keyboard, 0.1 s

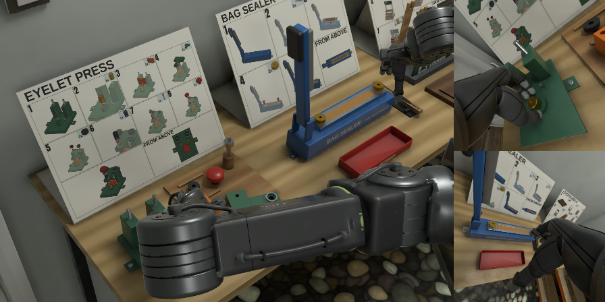R 339 660 909, 0 100 0, -5 0 100, 81, tips 13 -10 103, 18 89 104, 3 89 105, -11 90 102, -24 88 86. L -116 899 688, 0 100 0, 79 0 -61, 30, tips 12 -18 104, 20 -61 106, 5 -61 105, -9 -34 52, -18 -33 47. Base. Camera 939, 1 68 73, 100 -1 0

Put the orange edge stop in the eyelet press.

L> r5
